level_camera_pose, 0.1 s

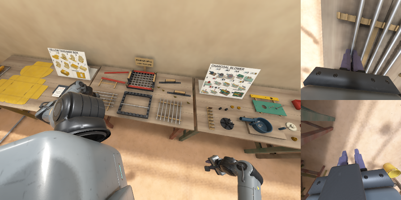R 414 832 -39, 0 100 0, 37 -1 -93, 24. L -496 860 453, -1 100 0, 16 0 99, 9. Base. Head 68 60. Camera 1707, 0 87 50, 100 0 0
R604708240500600500537499407024 L376715363499600500516500599009 B500500500 E500500

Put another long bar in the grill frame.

L376711363499600500516500599000
